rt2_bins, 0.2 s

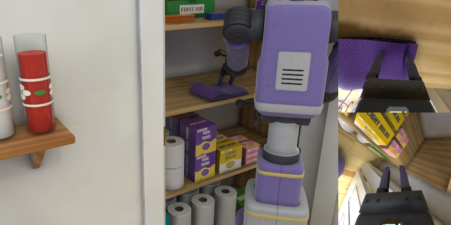R 361 82 787, 59 25 -77, 78 9 62, 21. L 473 222 913, 22 26 -94, 68 -73 -4, 51. Camera -1143 120 1357, 92 20 -34, 22 -98 0

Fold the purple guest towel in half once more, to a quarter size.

0 128 128 128 128 128 128 174 127 128 124 128 128 128 63
